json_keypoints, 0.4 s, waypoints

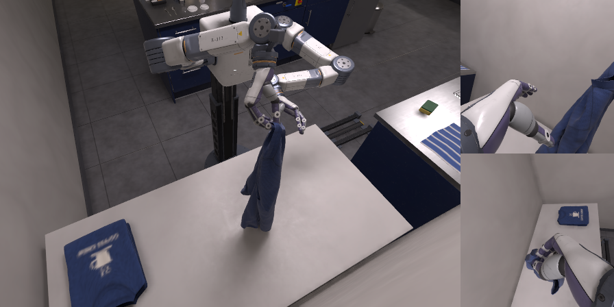R 659 -220 712, 71 29 -64, 3 -92 -38, 0, tips 16 48 121, 17 62 126, 4 56 125, -12 51 122, -28 53 109. L 529 -49 471, 69 -62 -37, -72 -65 -24, 96, tips 15 12 123, 21 -106 124, 4 -106 125, -13 -107 122, -28 -104 102. Base. Camera 997 -526 1183, -52 27 -81, 46 89 0
{"right": {"points": [574.0, -254.8, 788.6, 658.9, -210.9, 715.4, 659.6, -229.3, 707.8], "thumb": [15.9, 47.7, 120.7], "index": [16.7, 61.6, 126.3], "middle": [4.1, 56.3, 124.9], "ring": [-12.3, 51.3, 121.6], "little": [-27.9, 53.0, 109.3]}, "left": {"points": [445.7, 25.0, 516.0, 487.1, -87.1, 457.1, 570.2, -11.3, 485.4], "thumb": [15.1, 11.9, 123.1], "index": [21.1, -105.6, 124.3], "middle": [4.0, -106.2, 125.3], "ring": [-12.5, -106.8, 121.6], "little": [-28.1, -104.4, 102.2]}, "base": [0.0, 0.0, 0.000]}

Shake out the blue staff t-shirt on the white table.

{"right": {"points": [573.7, -254.9, 789.0, 658.6, -211.0, 715.8, 659.3, -229.5, 708.2], "thumb": [19.8, 73.0, 105.6], "index": [20.1, 36.7, 116.1], "middle": [4.1, 47.7, 120.9], "little": [-27.9, 54.0, 109.3]}, "left": {"points": [448.3, -16.9, 533.4, 494.1, -124.9, 476.0, 568.2, -57.9, 501.6], "thumb": [15.2, 1.1, 125.7], "index": [21.0, -98.3, 126.1], "middle": [4.0, -101.8, 125.3], "ring": [-12.5, -100.5, 121.6], "little": [-28.1, -101.0, 104.2]}}
